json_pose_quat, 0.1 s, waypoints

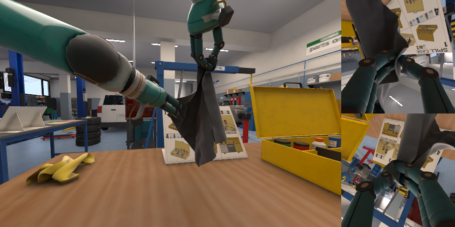R 569 -19 1242, 71 -14 -69, -27 85 -46, 0, tips 0 -7 145, 12 2 146, -12 3 147. L 554 84 1097, 84 -41 -37, 49 85 17, 0, tips 0 6 146, 12 -5 147, -12 -5 148. Base. Head 12 3. Camera 197 19 1107, 98 21 -5, 21 -98 0
{"right": {"position": [0.569, -0.019, 1.242], "rotation": [0.359, -0.220, 0.891, -0.168], "gripper": 0.000, "thumb": [0.000, -0.007, 0.145], "index": [0.012, 0.002, 0.146], "middle": [-0.012, 0.003, 0.147]}, "left": {"position": [0.554, 0.084, 1.097], "rotation": [0.557, 0.259, 0.786, -0.076], "gripper": 0.000, "thumb": [0.000, 0.006, 0.146], "index": [0.012, -0.005, 0.147], "middle": [-0.012, -0.005, 0.148]}, "base": [0.000, 0.000, 0.000], "head": [0.209, 0.053]}

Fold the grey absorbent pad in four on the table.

{"right": {"position": [0.562, -0.031, 1.238], "rotation": [0.351, -0.275, 0.881, -0.161], "thumb": [0.000, 0.009, 0.137], "index": [0.012, -0.011, 0.140], "middle": [-0.012, -0.011, 0.140]}, "left": {"position": [0.546, 0.088, 1.109], "rotation": [0.511, 0.292, 0.807, -0.047], "thumb": [0.000, -0.013, 0.136], "index": [0.012, 0.010, 0.140], "middle": [-0.012, 0.010, 0.140]}, "head": [0.208, 0.055]}
